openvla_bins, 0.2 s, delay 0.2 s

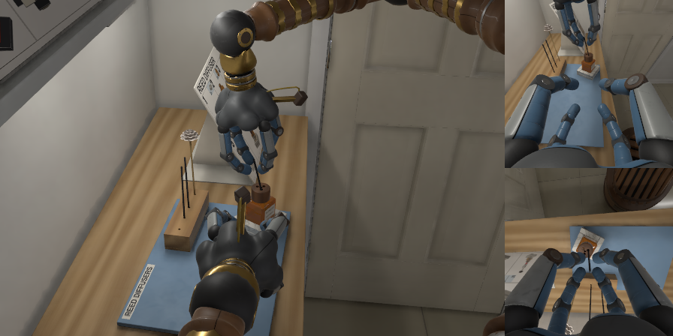R 7 -13 1136, 15 81 56, -80 43 -41, 26, tips 0 -23 179, 23 0 179, 0 23 179, -23 0 179. L -8 127 927, 9 -13 99, 75 -64 -16, 60, tips 0 40 179, 40 0 179, 0 -40 179, -40 0 179. Camera 787, 2 -85 -53

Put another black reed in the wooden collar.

126 120 123 128 128 128 35 128 128 128 128 128 128 128 128 128 128 128 128 128 128 128 128 128 128 79 128 128 128 128 128 128 128 128 128 128 128 128
